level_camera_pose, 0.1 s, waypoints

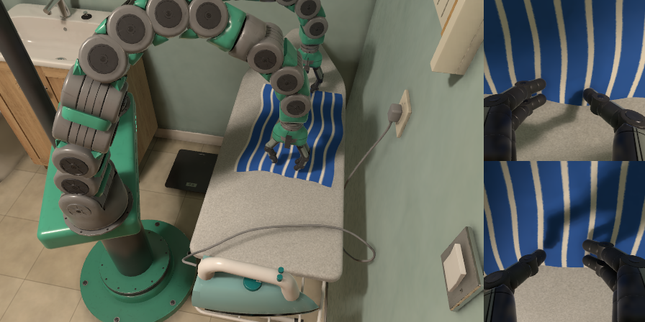R 130 815 708, 0 100 0, 97 0 -24, 48, tips 0 -33 145, 12 32 146, -12 32 147. L 218 817 1060, 0 100 0, -97 0 24, 48, tips 0 33 146, 12 -32 147, -12 -32 147. Camera 1721, 0 75 66, 100 0 0
R532704427500600500597500476048t500500500i500500500m500500500 L555704515500600500403500524048t500500500i500500500m500500500

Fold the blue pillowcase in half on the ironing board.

R532707427500600500597500476048t500501500 L555707515500600500403500524049
